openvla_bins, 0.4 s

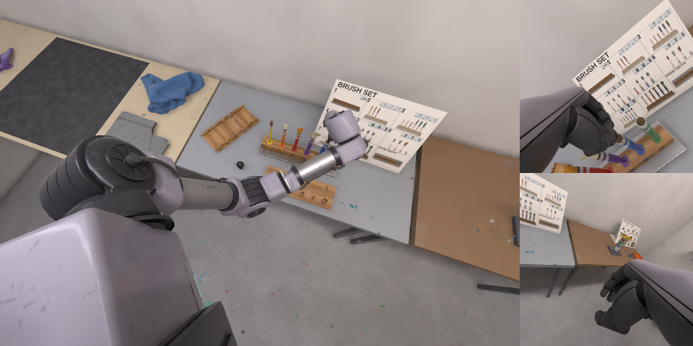R 388 410 444, 0 37 93, 90 -41 16, 24, tips 15 27 124, 22 66 125, 5 66 125, -11 40 66, -27 38 60. L 269 -138 782, -2 37 93, -38 86 -35, 8, tips 15 -35 124, 21 -57 125, 5 -58 125, -12 -43 56, -28 -40 51. Base. Head 64 68. Camera 1684, 0 -37 -93

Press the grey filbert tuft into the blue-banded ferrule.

128 128 128 128 128 128 64 128 128 128 128 128 128 128 128 128 128 128 128 128 128 128 128 129 132 128 128 128 0 127 132 130 129 126 128 128 127 129 128 128 128 128 128 128 128 128 128 128 128
